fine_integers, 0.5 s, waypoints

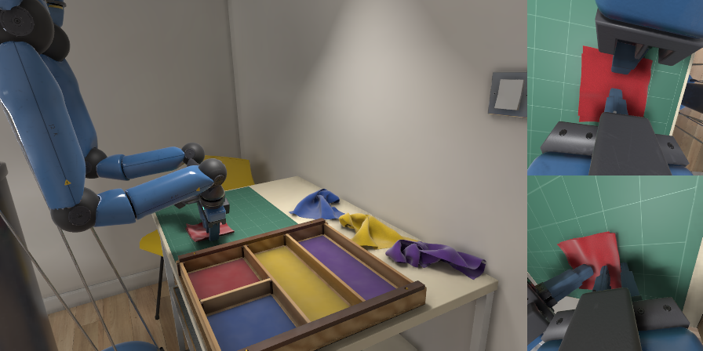R 419 -75 813, 1 37 -93, -1 -93 -37, 22. L 420 -8 812, 0 -34 -94, -100 1 0, 0. Base. Camera 195 -1021 1286, 37 88 -31, 91 -41 -7
41851,-7549,81267,-27619,96,-73,2248,41965,-798,81200,20179,-20440,3605,0,0,0,0

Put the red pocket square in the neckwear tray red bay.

41829,-6846,81611,-26341,118,33,2248,41945,-810,81220,20178,-20440,3605,0,6,12,2
